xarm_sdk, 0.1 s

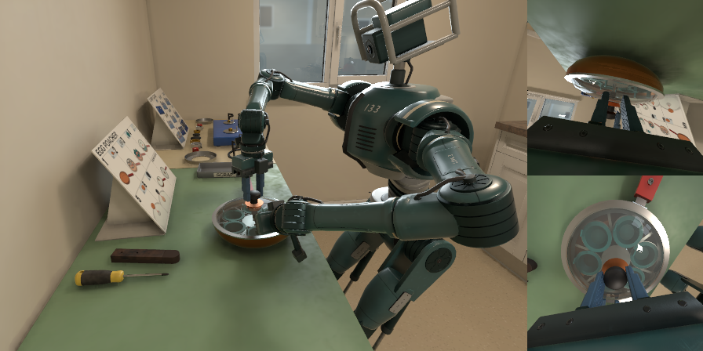R 438 47 117, 0 0 -100, -82 -57 0, 37. L 413 144 82, 18 -83 -53, 98 21 0, 22. Base. Camera 522 859 514, -13 -91 -38, -99 14 0
right.set_servo_cartesian([437.7, 47.4, 117.3, 179.9, -0.1, -55.6])
right.set_gripper_position(284)
left.set_servo_cartesian([413.4, 144.3, 81.6, -180.0, 58.2, 101.9])
left.set_gripper_position(170)
base.move(0.0, 0.0, 0.0)

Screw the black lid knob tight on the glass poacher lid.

right.set_servo_cartesian([439.1, 49.7, 116.3, 180.0, -0.1, -84.5])
right.set_gripper_position(0)
left.set_servo_cartesian([413.1, 143.8, 77.9, -179.8, 57.8, 102.1])
base.move(0.2, 0.0, 0.0)
